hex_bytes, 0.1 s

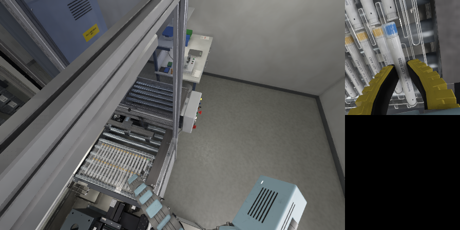R -301 1325 153, -12 99 4, 94 13 -30, 16. Base. Camera 1379, 0 84 54, 100 0 0

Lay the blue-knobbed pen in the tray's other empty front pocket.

800800800800800800DEC800800800
